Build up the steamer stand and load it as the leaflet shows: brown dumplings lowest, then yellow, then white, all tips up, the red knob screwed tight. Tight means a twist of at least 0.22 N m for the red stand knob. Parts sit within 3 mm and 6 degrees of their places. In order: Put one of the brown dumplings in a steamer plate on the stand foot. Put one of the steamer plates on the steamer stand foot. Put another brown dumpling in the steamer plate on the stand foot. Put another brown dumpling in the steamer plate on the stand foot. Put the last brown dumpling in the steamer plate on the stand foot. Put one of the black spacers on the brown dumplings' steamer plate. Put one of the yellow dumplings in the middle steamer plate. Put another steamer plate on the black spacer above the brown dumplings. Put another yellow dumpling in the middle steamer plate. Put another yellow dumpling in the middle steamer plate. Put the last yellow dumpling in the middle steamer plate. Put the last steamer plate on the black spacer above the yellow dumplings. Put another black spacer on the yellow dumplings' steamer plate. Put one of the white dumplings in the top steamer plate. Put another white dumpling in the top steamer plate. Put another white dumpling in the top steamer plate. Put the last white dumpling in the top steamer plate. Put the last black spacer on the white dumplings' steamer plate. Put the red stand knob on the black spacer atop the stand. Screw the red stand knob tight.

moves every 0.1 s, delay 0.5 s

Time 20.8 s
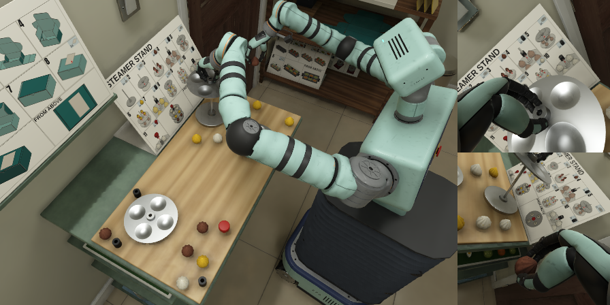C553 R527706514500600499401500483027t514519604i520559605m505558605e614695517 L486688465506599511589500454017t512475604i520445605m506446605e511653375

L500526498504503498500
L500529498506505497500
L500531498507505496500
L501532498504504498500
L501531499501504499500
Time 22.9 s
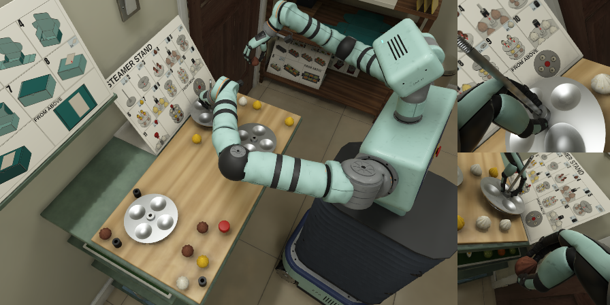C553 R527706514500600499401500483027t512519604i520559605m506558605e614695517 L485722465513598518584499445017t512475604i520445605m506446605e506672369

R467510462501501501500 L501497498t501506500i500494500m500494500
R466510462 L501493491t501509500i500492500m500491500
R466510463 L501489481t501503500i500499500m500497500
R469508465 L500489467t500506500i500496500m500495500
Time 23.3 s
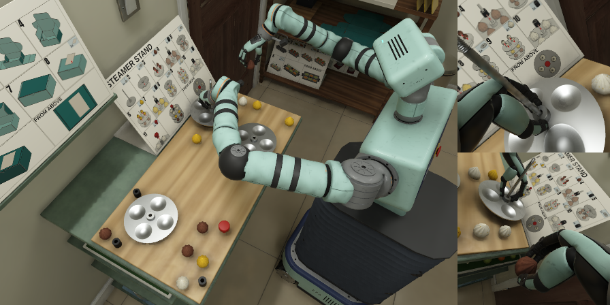C553 R521707508501600499402500483026t512519604i520558605m505558605e609695514 L485722465512598518584500446020t512477604i520443605m506445605e506672370

R472506467500500501500 L500491456t500508500i500493500m500492500
R479503474 L500493450498500500500
R486500483 L499494447497501501500
R494499493 L500495447497501502500
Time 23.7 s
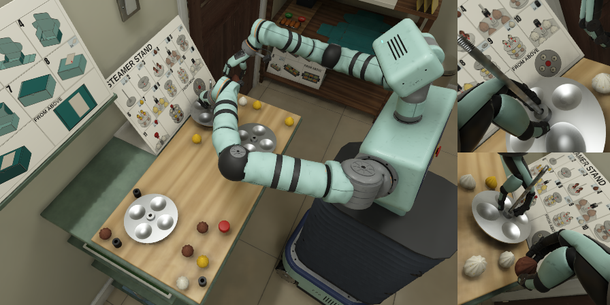C553 R506712492501600500401501484026t512519604i520558605m505558605e596694503 L485721464512598518584500446031t512482604i520438605m506439605e506672368

Rt503518496 L500497446496501502500
L500497447496501501500
R502498500 L500498447496501501500
L500498446496501502500
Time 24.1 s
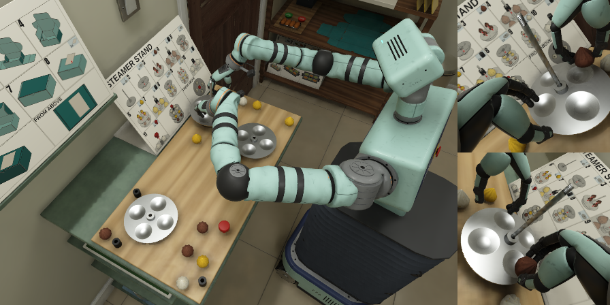C553 R493716479501600499401501484026t512520604i520558605m505558605e586691491 L485718446511598518584500446046t512490604i520431605m506431605e506668351

L500498446496501502500
L500498446496501502500
L500499446495501502500
L500499447495501502500
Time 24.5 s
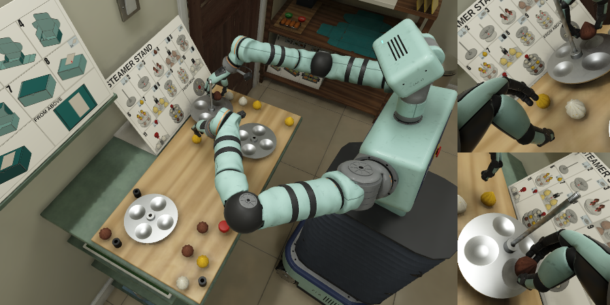C553 R491716477500600500401500484026t513519605i520558605m505558605e584691489 L484716423508599514583501445050t512492604i520430605m506429605e511664330

L499498447496501502500
L499498446497501502500
L500499447497500502500
L500499449497500501500e531492483
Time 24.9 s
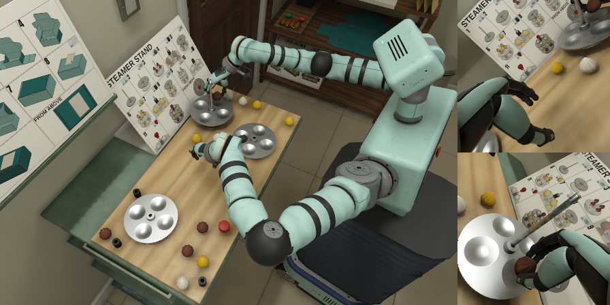C553 R491716476500600500401500484026t513519605i520558605m505558605e584691488 L483716399505599509583501444050t512492604i520430605m506429605e523659311

L500499453498500501500
R502499500 L500499463
L501499475
L501498488499500500500
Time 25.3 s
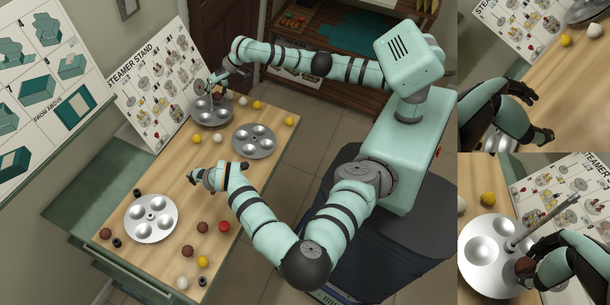C553 R491716477500600500401500484026t513519605i520558605m505558605e584691488 L482716375501600503582501442050t512492604i520430605m506429605e539653299

L501498496
hold
hold
hold
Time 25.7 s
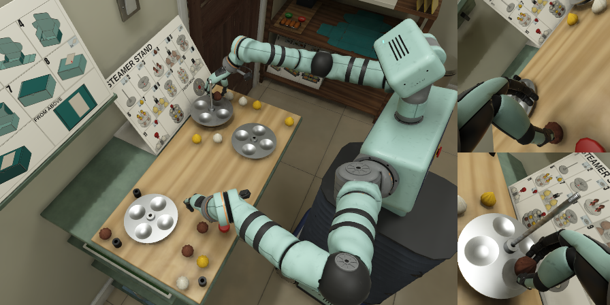C553 R491716476500600500401500484026t513519605i520558605m505558605e584690488 L482717355499600501582501442050t512492604i520430605m506429605e552649293

hold
L502498502
R502498501t501518495i499491498
hold
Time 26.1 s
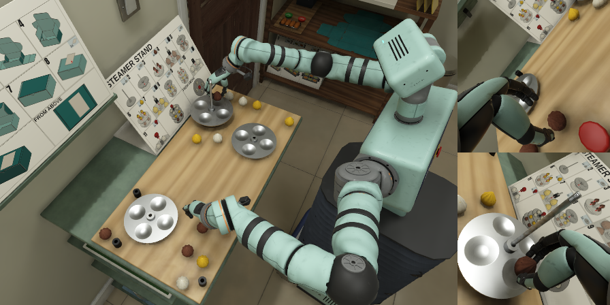C553 R491716477500600500401500484026t513519605i520558605m505558605e584691488 L482717352500600501582501442050t512492604i520430605m506429605e554649292

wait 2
R503503500t501516496m500492498 L501504500
R503509500t501515496i498492498m500493498 L501511500
R502511500t501514497 L501517501499501500500
R502508500t500510498i499494499m500495498 L501520501t500496500i500504500m500503500
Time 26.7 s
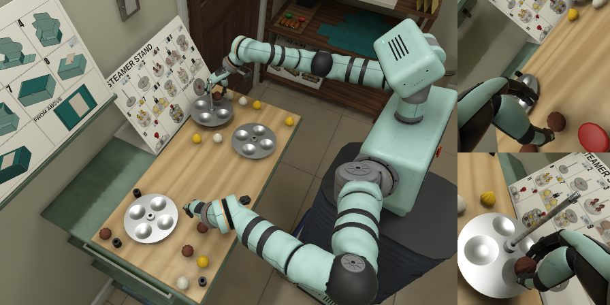C553 R491716477500600500401500484026t513519605i520558605m505558605e584690488 L482717352500600500582501442050t512492604i520430605m506429605e554649292

R502505500t500504499i500498499m500498499 L502517500t500491500i500509500m500508500
Rt500499500i501500500m500501500 L502511499t500487500i500512500m500512500
Rt500499500i500501500m500501500 L502504500500500500500t500488500i500512500m500512500
Rt500499500i500502500m500502500 Lt500499500i499500500m499500500
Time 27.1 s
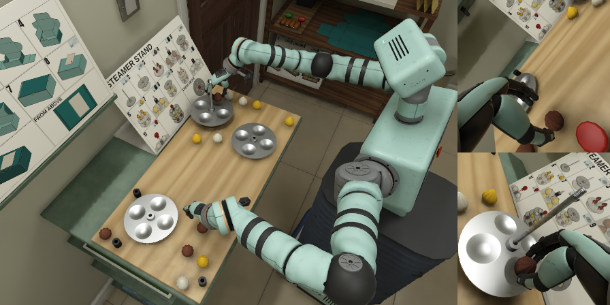C553 R491718477500600500401500484026t513519605i520559605m505558606e585692489 L482719352500600501582501442050t512492604i520430605m506429605e553649292

Rt500498500i500503500m500503500 Lt501496499i499501499m500501499
R502497500t500495500i500506500m500506500 Lt501492498i499502499m500502499
R503490502t500493500i500507500m500508500 Lt501489498i500506499m500505499
R506482505t500495500 L501497501t501491498
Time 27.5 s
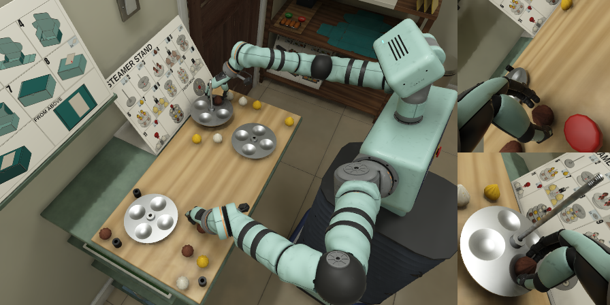C553 R491722477500600500401500484028t513518605i520559605m505558606e585694489 L482727352500600500581500441036t512485604i520437605m506436605e550650294

R513475512 L501490505m500505499
R520472520 L501483512i499506499
R526473527 L500481526
R529475531 L499482539500501500500
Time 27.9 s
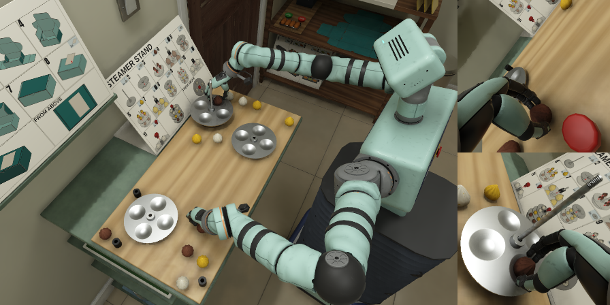C553 R491721477500600500401500484034t513516605i520562605m505562606e585694489 L482728352500600500581500441028t513481604i520440605m505439605e549650294

R530478533 L498485547500504500500
R530480534 L498488551500507500500
R531481534 L498491552500508500500
R533483535 L499493552501509500500
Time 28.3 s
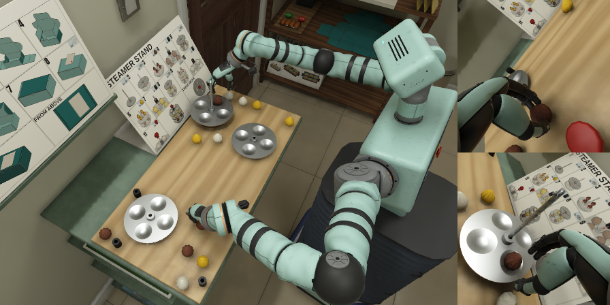C553 R496712482500600500401500484045t512511605i520568605m505568606e588691494 L482724354500600500581500441027t513480604i520441605m506440605e549650294

R533485536 L499494552501510501500
R533486536 L499494552500510501500e467510534
R533487536 L498495552500511501500e468510539
R533489536 L498496552501511501500
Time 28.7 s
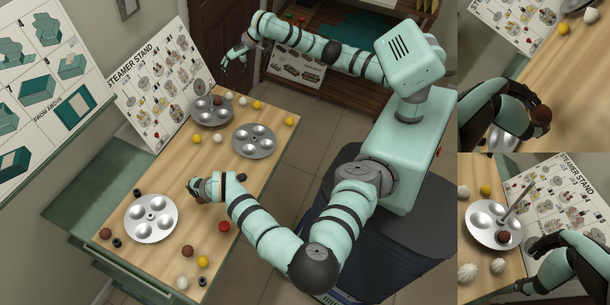C553 R508702496499600500401499484045t512511605i520568605m505568606e597690505 L480718374500600499578499437027t513480604i520441605m506440605e537653300

R531490533 L499497552501511500500
R527493529e516500508 L499497552501511500500
R521495522 L498498551501511501500
R515497515 L497498551501511501500
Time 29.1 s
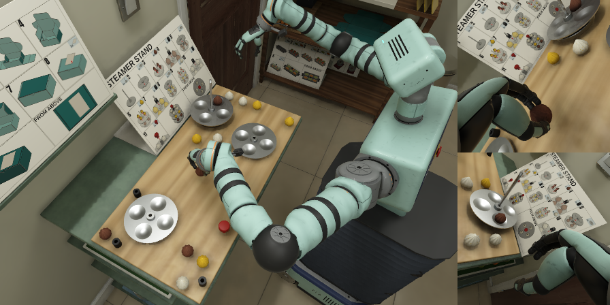C553 R523695513500600500401500484045t512511605i520568605m505568606e611688516 L479716400500600499566499425027t513480604i520441605m506440605e519660316

R508498507 L497499551500510501500
R503499501 L498499551500510501500
L498499551501509501500
R501498499 L497499551501508501500
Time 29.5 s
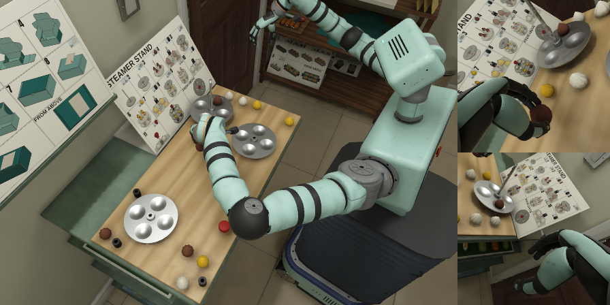C553 R535692526500600500401499484045t512511605i520568605m505568606e618687520 L478716420501600499554499416027t513480604i520441605m506440605e511664330

L497499549501507501500
L498499544501505501500
L499499534
L499499523
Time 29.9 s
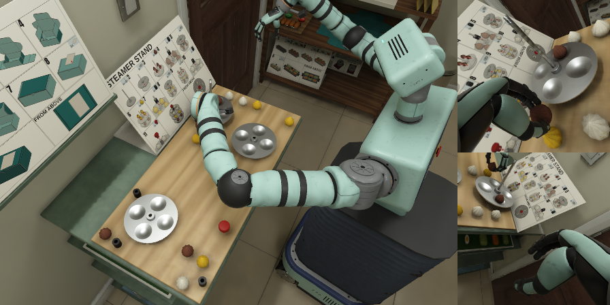C553 R538692530500600500401500484045t512511605i520568605m505568606e621687521 L477716444501600499540498408027t513480604i520441605m506440605e506668351

L499499510501500501500
hold
L500498498
hold
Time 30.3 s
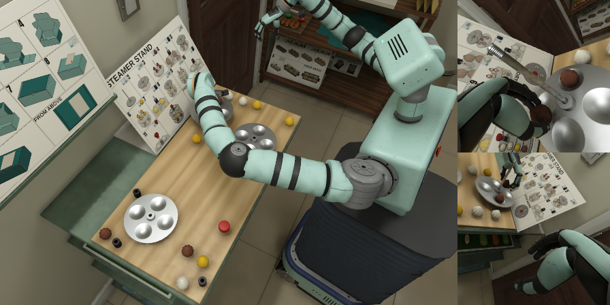C553 R538692530500600500401500484045t512511605i520568605m505568606e621687522 L476716466501600499529499404027t513480604i520441605m506440605e507672374

hold
hold
L500499498
R500498498 L500499497
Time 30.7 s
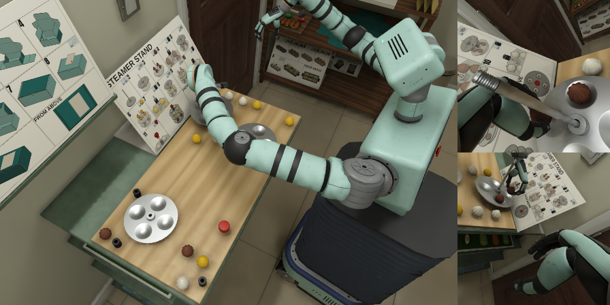C553 R538692530500600500401500484045t512511605i520568605m505568606e621687522 L475716472500600499529499404027t513480604i520441605m506440605e509673382

hold
hold
L501498498
hold
L502502499
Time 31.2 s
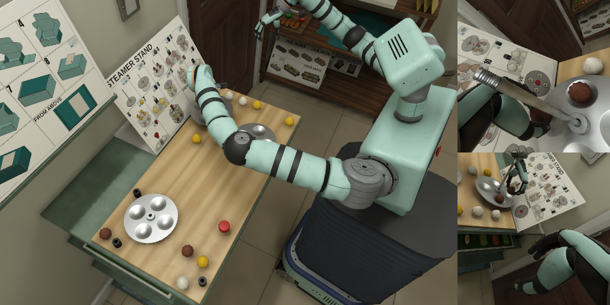C553 R538692530500600500401500484045t512511605i520568605m505568606e621687521 L475716472500600500529500404027t513480604i520441605m506440605e509673382

L502508498e501503503
L502511498
L501510498
L501507498t500495499i500502499m500503499
L501502499t500501500i500500501m500501500
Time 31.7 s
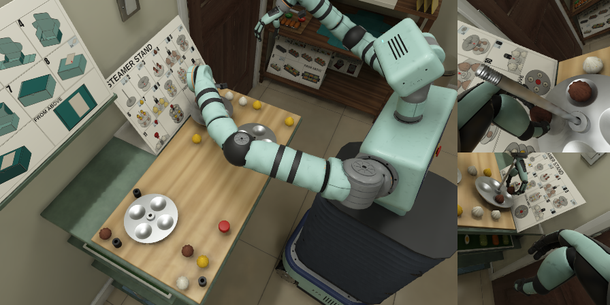C553 R538692530500600500401500484045t512511605i520568605m505568606e620687521 L475716472500600500529500404027t513480604i520441605m506440605e509673381

L501500499i500499500m500499500
Lt500501500i500498500m500498500
Lt500502500i500497500m500497500
Lt500503500i500497500m500497500
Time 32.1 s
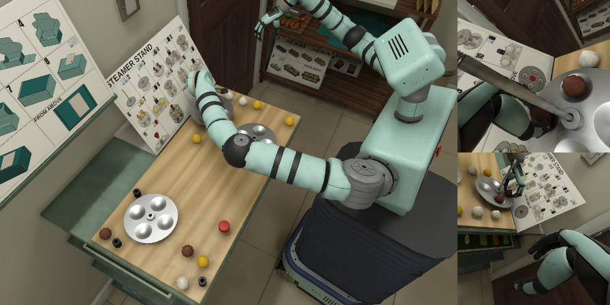C553 R538692530500600500401500484045t512511605i520568605m505568606e620687521 L475721471500600500529499404027t513480604i520441605m506440605e509675381

L498495496t500506500i500494500m500495500
L492489491m500495500
L484485482t500505500i500495500
L478484470500499500500t500505500i500495500m500495500
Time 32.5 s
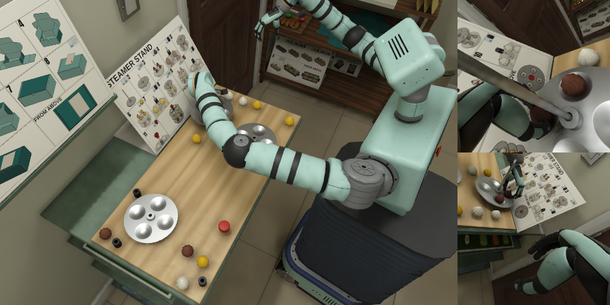C553 R538692530500600500401500484045t512511605i520568605m505568606e620687521 L475722471500600500529500404030t513482604i520440605m506439605e509676381

L475486460500495500500
L475489454500490500500
L475493452500486500500e495492468
L476495452500484500500
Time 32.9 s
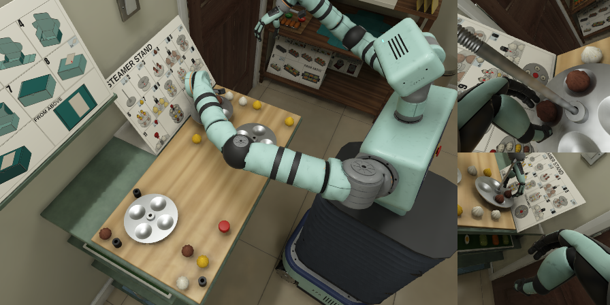C553 R538692530500600500401500484045t512511605i520568605m505568606e620687521 L472719469500600500529500404041t512487604i520434605m506433605e509675380

L477495452500483500500
L478496453500482500500
L480498454500482500500
L481499455500482500500
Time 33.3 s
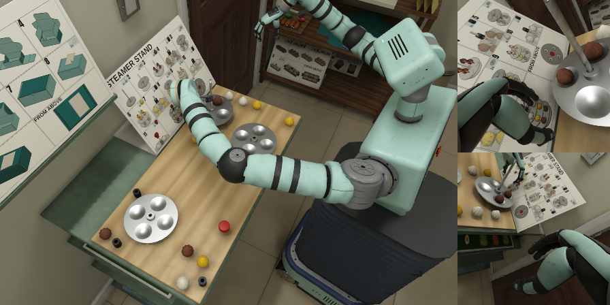C553 R538692530500600500401500484045t512511605i520568605m505568606e621687521 L461715452500600500539500408049t512491604i520430605m506430605e506673368

L482499457500481500500
L482499458499481500500
L483500459499482500500e503496487
L483500459500482500500e503496488
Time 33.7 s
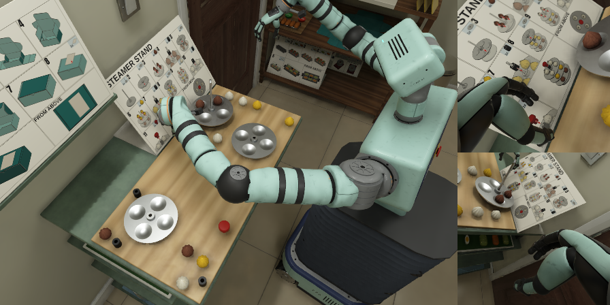C553 R538692530500600500401500484045t512511605i520568605m505568606e620687521 L450713431500600500562500422049t512491604i520430605m506429605e506669352

L483499459500482500500e502497491
L482499458500481500500e503497492
L483500457500481500500
L483501456499482500500
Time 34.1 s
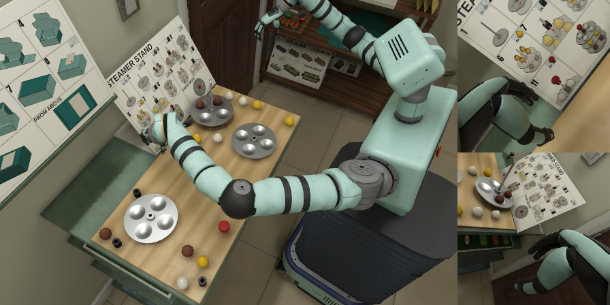C553 R538692530500600500401500484045t512511605i520568605m505568606e620687521 L441714412500600500582500442049t512491604i520430605m506429605e507667341

L481501455499482500500
R501499500 L480501454499482501500
L480500453500482501500
L480500451500483500500
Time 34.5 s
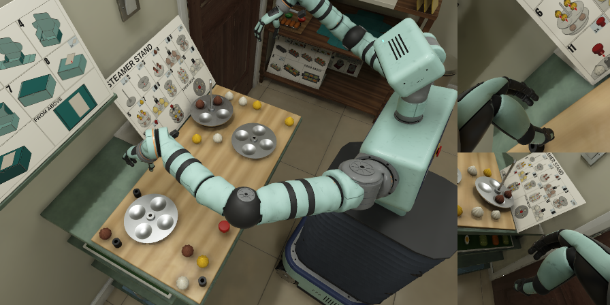C553 R538692530500600500401500484045t512511605i520568605m505568606e620687521 L433714393500600501595500468049t512491604i520430605m506429605e509665335

L480500452499485500500
L481500455499488501500
L484500462499493501500
L487499472499497501500
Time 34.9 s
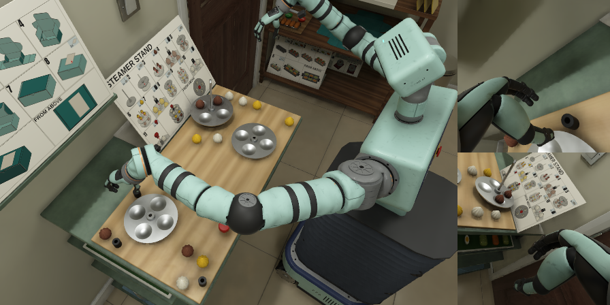C553 R538692530500600500401500484045t512511605i520568605m505568606e620687521 L424716373500600500600500495049t512491604i520430605m506429605e511665332

L493498483
L499498493
hold
hold
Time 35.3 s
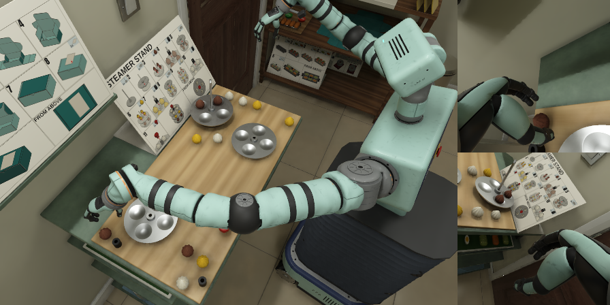C553 R538692530500600500401500484045t512511605i520568605m505568606e620687521 L415717353501600500599499515049t512491604i520430605m506429605e509669333

hold
L502498501
L502499501
L503504501
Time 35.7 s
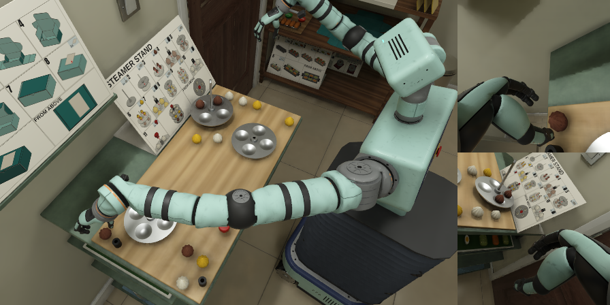C553 R538692530500600500401500484045t512511605i520568605m505568606e620687521 L411717346500600500599500517049t512491604i520430605m506429605e508671337

L503511502
L503516502
L503519502501500500500t500496500i500503500m500503500
L503516502t500490500i500509500m500508500
L503511501t500487500i500512500m500512500
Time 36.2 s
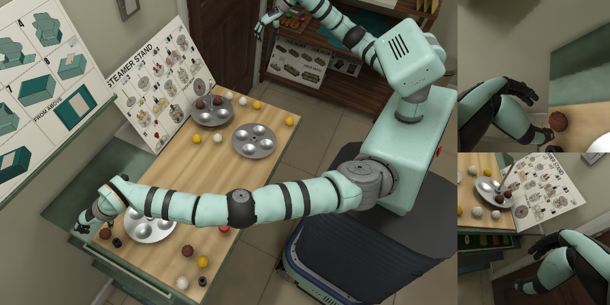C553 R538692530500600500401500484045t512511605i520568605m505568606e620687521 L411717346500600500599500517049t512491604i520430605m506429605e508672338

L503505500t500489500i500512500m500512500
Lt500499500i500501500m500501500
Lt501496499i499501499m499501499
Lt501491498i499502499m499502498
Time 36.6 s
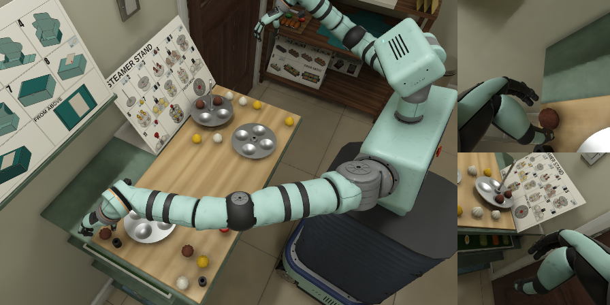C553 R538692530500600500401500484045t512511605i520568605m505568606e620687521 L411724347500600500599500517048t512491604i520430605m506430605e508675337

Lm500504499
L503497502t500491498i500505499m500505499
L506492507
L511487514t500493499e503486493
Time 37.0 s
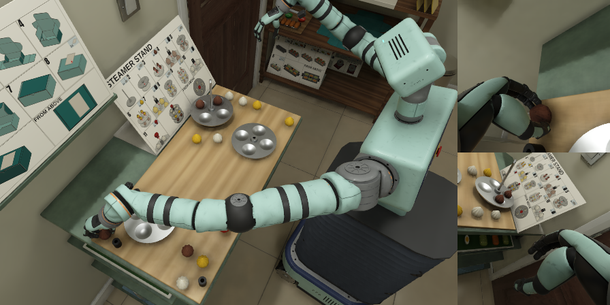C553 R538692530500600500401500484045t512511605i520568605m505568606e620687521 L411728347500600501599500517029t512482604i520441606m506440606e508676337

L518485524t500494499i499503499m500504499
L524484534t500493499i499504500
L527484540t500491499m500504499
L529486542t500491498
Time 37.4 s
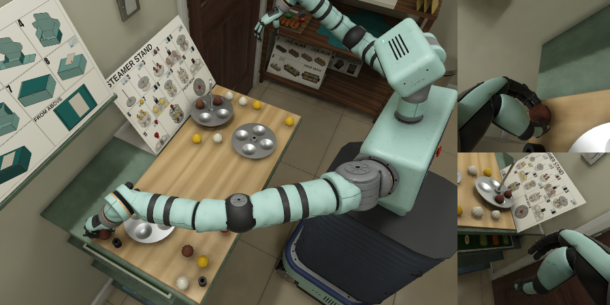C553 R538692530500600500401500484045t512511605i520568605m505568606e620687521 L412728347500600500599500517027t513480604i520440605m505439605e508676337

L529487543t500490498i500505499m500506499
L528488544i500506499
L529489545
L529489545e496493516
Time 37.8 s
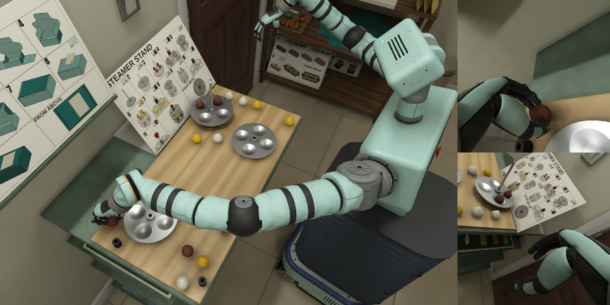C553 R538692530500600500401500484045t512511605i520568605m505568606e620687521 L418723358500600500599500517027t513480604i520441605m505439605e510669332

L528490544e496492519
L529490544
L529491544
L528492543
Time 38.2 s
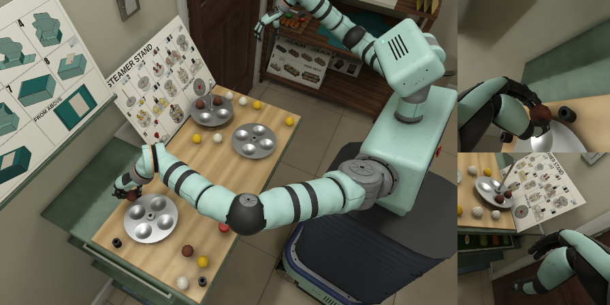C553 R538692530500600500401500484045t512511605i520568605m505568606e620687521 L430718376499600500599501517027t512480604i520441605m505440605e511664331

L528492543
L529493544
L529494544
L529494543
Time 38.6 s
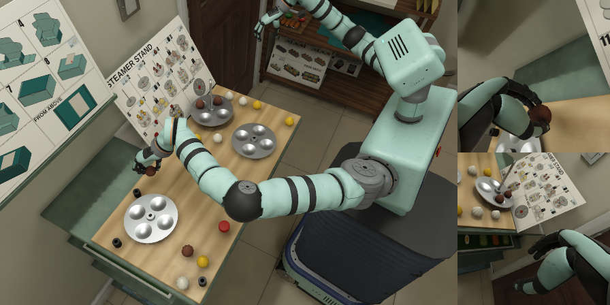C553 R538692530500600500401500484045t512511605i520568605m505568606e620687521 L444714398500600500599500517026t512480604i520442605m505440605e509660340

L528496543e501496540
L528497543e504494541
L528498543e506497541
L528499543e507503541
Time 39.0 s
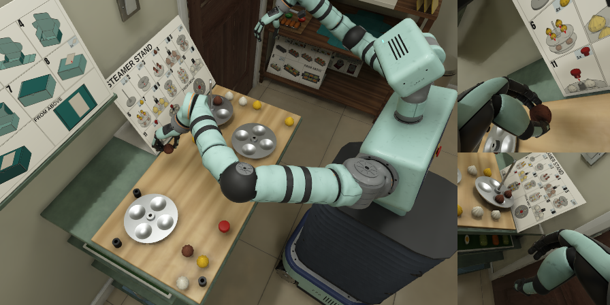C553 R538692530500600500401500484045t512511605i520568605m505568606e620687521 L454712415500600500599500517026t512480604i521442605m505440605e508659349

L527503539e508506540
L523507534
L516510524
L510511513
